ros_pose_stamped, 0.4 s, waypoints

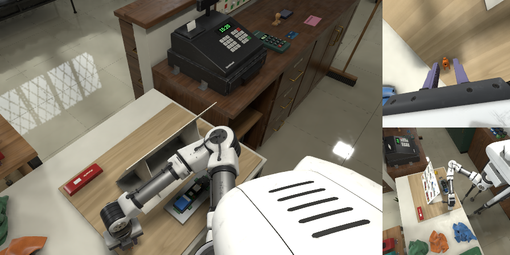R 577 32 35, 0 0 -100, -36 -93 0, 32. Base. Camera 202 131 1004, 44 -49 -75, -75 -66 0
pose: {position: {x: 0.5765, y: 0.0321, z: 0.0349}, orientation: {x: 0.983, y: -0.181, z: 0.000, w: 0.002}}
gripper: {position: 0.0319}
base: {forward: 0.0000, left: 0.0000, turn_left: 0.000}

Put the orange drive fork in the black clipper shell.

pose: {position: {x: 0.5764, y: 0.0320, z: 0.0350}, orientation: {x: 0.983, y: -0.182, z: 0.000, w: 0.002}}
gripper: {position: 0.0000}
